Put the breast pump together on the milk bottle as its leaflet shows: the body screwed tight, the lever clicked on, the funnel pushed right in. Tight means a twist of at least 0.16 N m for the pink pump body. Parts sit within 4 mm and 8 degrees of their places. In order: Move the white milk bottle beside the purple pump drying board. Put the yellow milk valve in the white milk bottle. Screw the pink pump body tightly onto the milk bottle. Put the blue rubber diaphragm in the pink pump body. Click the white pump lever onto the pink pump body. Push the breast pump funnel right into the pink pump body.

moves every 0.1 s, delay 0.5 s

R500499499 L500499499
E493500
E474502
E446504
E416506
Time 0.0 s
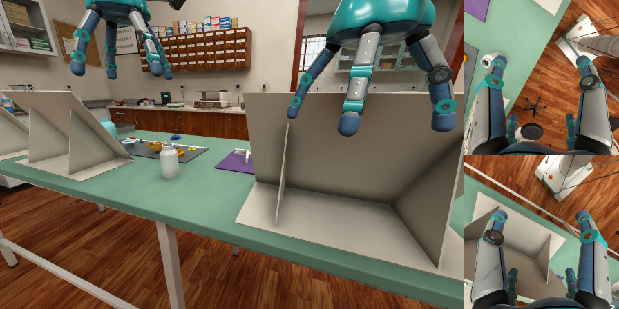C520 R537508305500600500419500558126t500427623i572500623m500572623r428500623e585470252 L458494335500600499582499442126t500573623i573500623m500427623r427500623e392466322 E536520

E388507
E365508
L499498499 E349509
E340510
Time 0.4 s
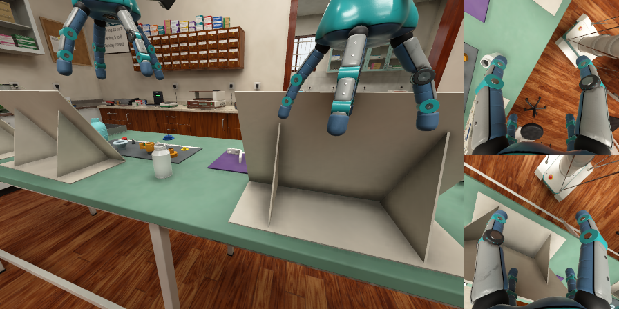C520 R533508307500600500415500553126t500427623i572500623m500572623r428500623e583470257 L452494332500600499585499447126t500573623i573500623m500427623r427500623e386466315 E532520

L500498499 E340510
R500498499 E349510
E365509
E388508
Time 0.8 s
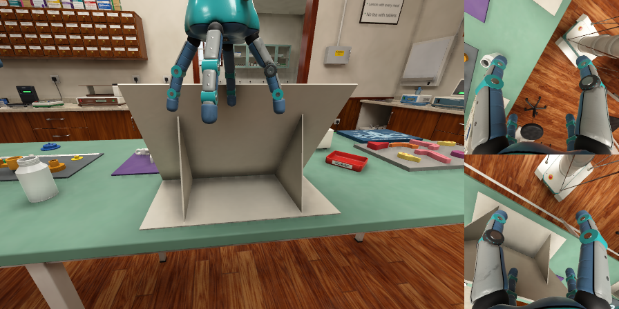C522 R491507312500600500400500506126t500427623i572500623m500572623r428500623e559469293 L408493296501600499600499494126t500573623i573500623m500427623r427500623e358466250 E504522

E416506
E449503
hold
hold
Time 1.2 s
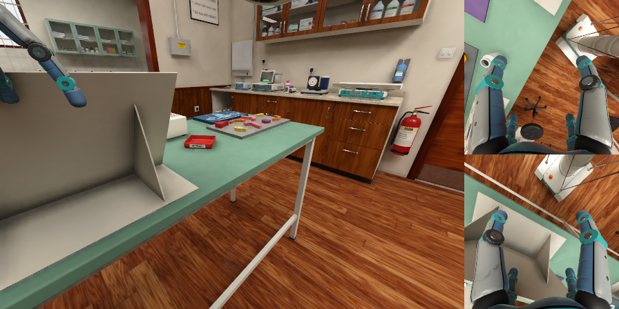C525 R439506286500600500419500441126t500427623i572500623m500572623r428500623e504468314 L386492221501600500581499559126t500573623i573500623m500427623r427500623e377465154 E464524

hold
hold
hold
hold
